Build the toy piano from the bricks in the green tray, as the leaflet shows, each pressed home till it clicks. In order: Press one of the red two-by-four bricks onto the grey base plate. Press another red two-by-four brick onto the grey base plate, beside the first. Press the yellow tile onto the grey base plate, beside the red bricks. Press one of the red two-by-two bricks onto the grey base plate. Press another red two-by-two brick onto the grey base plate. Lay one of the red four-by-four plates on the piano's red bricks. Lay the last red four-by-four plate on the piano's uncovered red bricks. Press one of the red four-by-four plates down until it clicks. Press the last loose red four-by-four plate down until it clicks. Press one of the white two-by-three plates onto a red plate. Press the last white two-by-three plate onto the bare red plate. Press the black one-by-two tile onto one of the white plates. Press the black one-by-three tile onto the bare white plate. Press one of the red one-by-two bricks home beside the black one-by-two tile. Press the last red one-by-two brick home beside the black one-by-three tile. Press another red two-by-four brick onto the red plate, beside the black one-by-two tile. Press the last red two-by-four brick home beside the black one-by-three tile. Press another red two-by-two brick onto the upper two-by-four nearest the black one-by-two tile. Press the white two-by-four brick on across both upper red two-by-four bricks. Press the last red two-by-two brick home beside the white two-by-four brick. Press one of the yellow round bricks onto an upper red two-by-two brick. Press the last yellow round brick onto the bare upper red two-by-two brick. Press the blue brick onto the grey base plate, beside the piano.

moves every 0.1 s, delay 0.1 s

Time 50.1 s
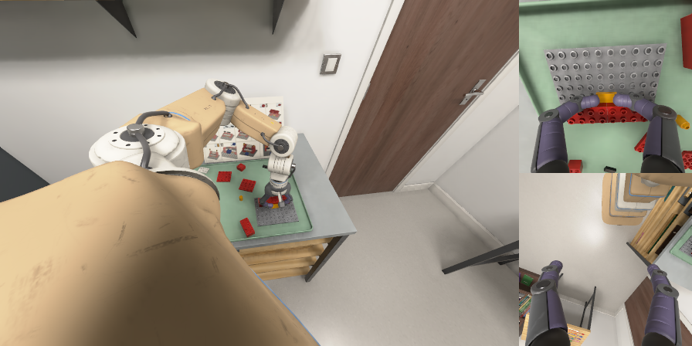C545 R585542223500600500446500584126t500426646i500574647e585475168 L516642346500600500401500486015t500517630i500486630e474543361 E558546

L499502499t500496500i500505500
L500503499t500496500
L500503499t500496500
L500503499t500496500
L500503499t500498498i500505497
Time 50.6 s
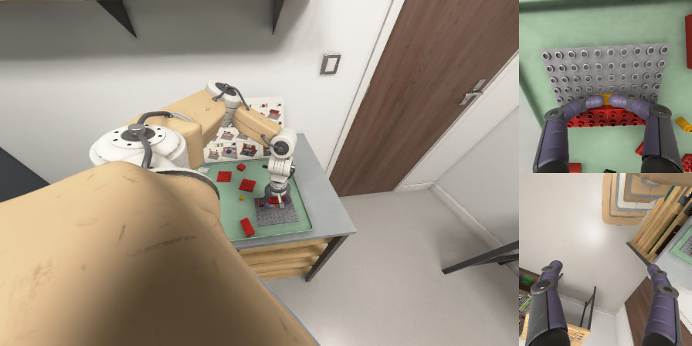C545 R585542223500600500446500584126t500426646i500574647e585475168 L516643347500600500401500486004t500511630i500491630e474544361 E558546

L499503499499500500500t500495496i500510494
Lt500495497i500511494
Lt500497499i500506497
Lt500499500i500503500
Lt500500501i500500501
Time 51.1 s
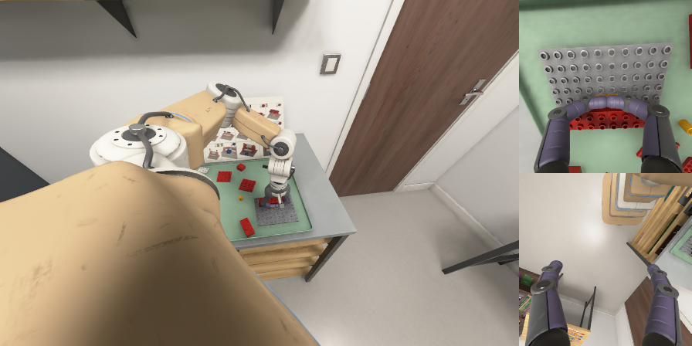C545 R585542223500600500446500584126t500426646i500574647e585475168 L516644347500600499401500486000t500508627i500496627e474545361 E558546

L499499498t500501502i500498502
L499497498t500502502i500497502
L500495499i500497502
L500494499i500498502
L500495499t500500501i500497502
L500499499t500500501
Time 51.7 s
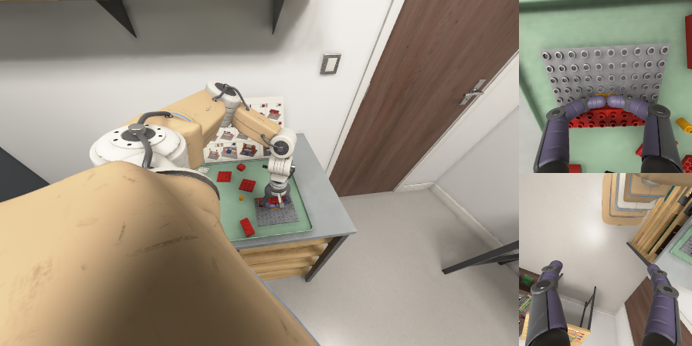C545 R585542223500600500446500584126t500426646i500574647e585475168 L516643346500600499401500486000t500510629i500493629e474544361 E558546

hold
hold
L499498499
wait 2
L500496498
L500494498501500500500
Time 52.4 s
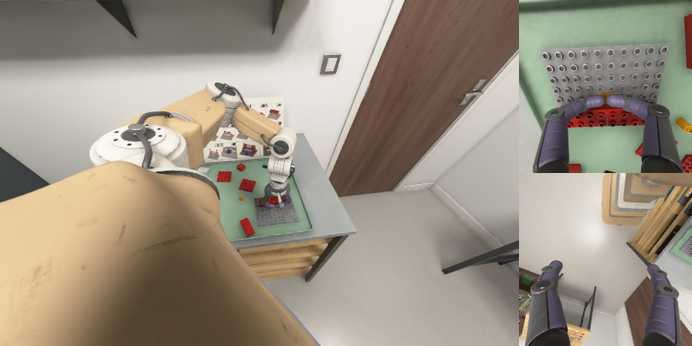C545 R585542223500600500446500584126t500426646i500574647e585475168 L516643346500600499401500486002t500510630i500491630e474544361 E558546

L500486498
L500478499
L499481499
L499491499
hold
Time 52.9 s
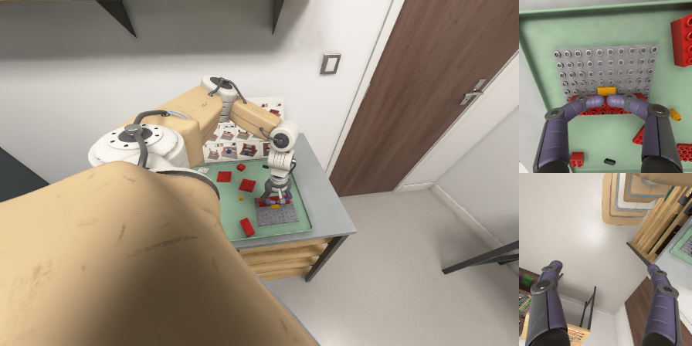C545 R585542223500600500446500584126t500426646i500574647e585475168 L516636346500600500401500486002t500510630i500491630e472541361 E558546

hold
hold
Lt500504504i500495504
Lt500518513i500480514
Lt500541518i500456518
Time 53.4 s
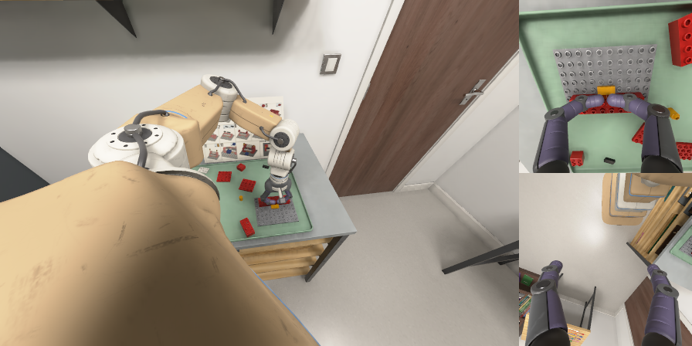C545 R585542223500600500446500584126t500426646i500574647e585475168 L516636346500600500401500486022t500520638i500481639e472541361 E558546

Lt500557512i500448513
Lt500545504i500454503
Lt500527498i500472498
Lt500510498
Li500495499
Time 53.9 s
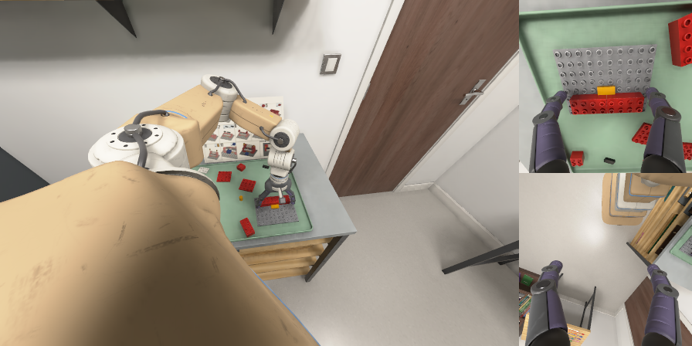C545 R585542223500600500446500584126t500426646i500574647e585475168 L516636346500600500401500486126t500573647i500428647e472541361 E558546

Lt500499500i500501500
L498489501500503500500t500487500i500511500
L494477506500506500500t500488500
L487473518501510500500t500489499i500510499
L478475532501513500500t500493499i500509499
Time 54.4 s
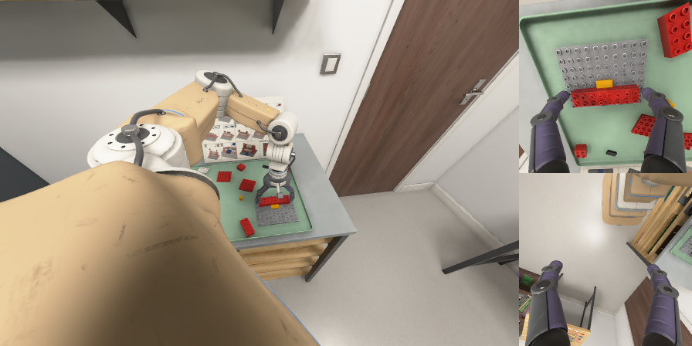C545 R585542223500600500446500584126t500426646i500574647e585475168 L514629350500600500400500495108t500562647i500438647e467537362 E558546

L471483541500514500500i500510499
L469492544500515501500t500495500i500511500
L469499545500515501500t500495500i500512500
L470502544501514500500t500493500i500513500
L469505544501514500500t500492500i500512500
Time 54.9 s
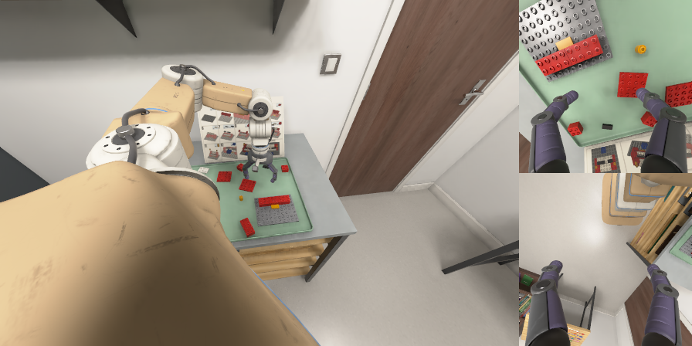C545 R585542223500600500446500584126t500426646i500574647e585475168 L496626376501600499403501525080t500552646i500456647e451535360 E558546

L469508543501515501500t500492500i500512500e494499498
L469510544501515501500t500492500i500512500
L471511544502515500500t500493500i500505500
L475512537502515500500t500492500i500505500
L481510529502515500500t500489500
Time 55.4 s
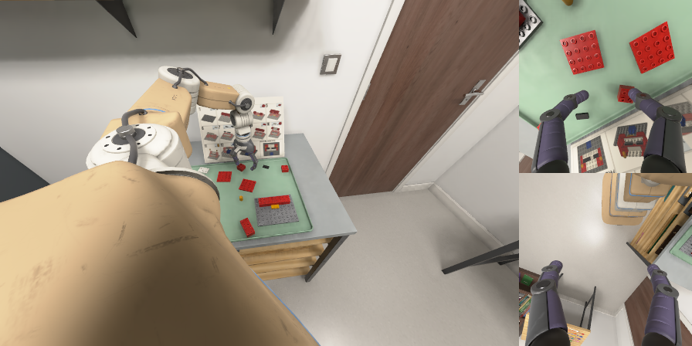C545 R585542223500600500446500584126t500426646i500574647e586475168 L482632397501600499412501548058t500541646i500467647e451536360 E558546

L487508519501512501500t500497500i500506499
L492506511501508501500t500499500i500501500
L496502505502504500500t500496499i500505499
L498500501t500486497i500516496
Lt500495500i500499500
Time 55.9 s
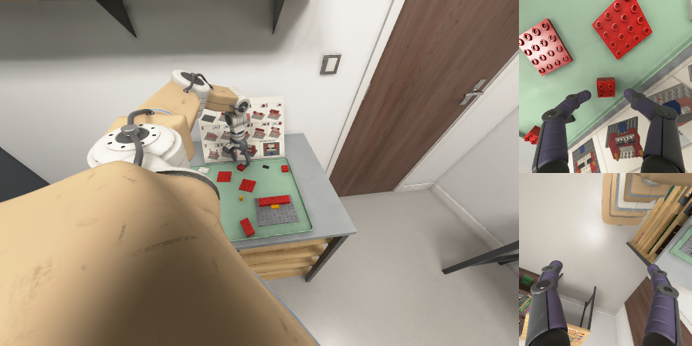C545 R585542223500600500446500584126t500426646i500574647e585475168 L477635404500600501419500559041t500532645i500474645e454538361 E558546

Li500495501
hold
hold
hold
L499498497
